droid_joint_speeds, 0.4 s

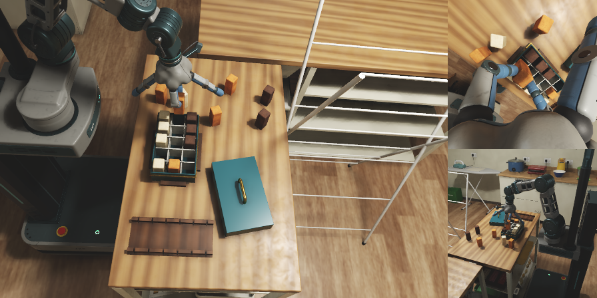R joints -88 107 12 106 -4 56 75, 436 55 171, 11 1 -99, 0 -100 -1, 29, tips 0 -24 157, 127 0 136, 0 24 157, -126 0 136. Torso joints 595. Base. Camera 492 -594 1011, 9 49 -87, 100 0 10

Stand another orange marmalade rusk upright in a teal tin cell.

[0.00, 0.03, -0.01, 0.04, 0.00, -0.03, -0.03, 0.91, 0.000, 0.000, 0.000, 0.000, 0.000, 0.000, 0.000, 0.000, 0.000, 0.000, 0.000, 0.000, -0.001, 0.000, 0.000, 0.000]
